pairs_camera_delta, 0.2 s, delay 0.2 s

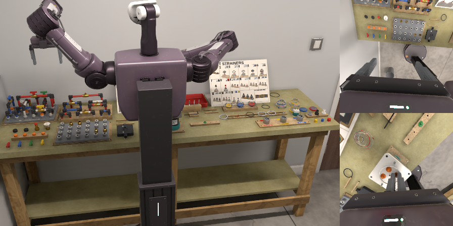R 33 -48 1936, -1 87 49, 81 29 -51, 6. L -588 -250 1614, 0 88 48, 99 -7 14, 110. Base. Camera 1064, 0 -87 -49

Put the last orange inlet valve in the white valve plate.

R: position x=+1 y=+0 z=-1 rotation rx=-0.2 ry=+0.0 rz=+0.0 grip=+15 | L: position x=+1 y=-1 z=+0 rotation rx=+0.0 ry=+0.0 rz=+0.0 | base forward=+0 left=+0 turn_left=+0.0
